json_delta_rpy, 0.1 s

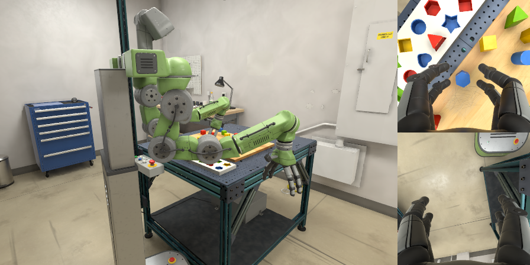R 450 -365 89, 0 0 -100, 0 100 0, 126, tips 18 -74 147, 18 74 147, -18 74 147, -18 -74 147. L 511 292 96, -25 21 -94, 62 78 1, 54, tips 18 35 146, 18 -35 147, -18 -35 147, -18 35 147. Base. Camera -224 -950 523, 45 86 -25, 89 -46 -1

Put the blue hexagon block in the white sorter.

{"left": {"position": {"x": -1.2, "y": -1.6, "z": -1.3}, "rotation": {"roll": -1.7, "pitch": -2.5, "yaw": 6.4}, "grip": 0.43}}
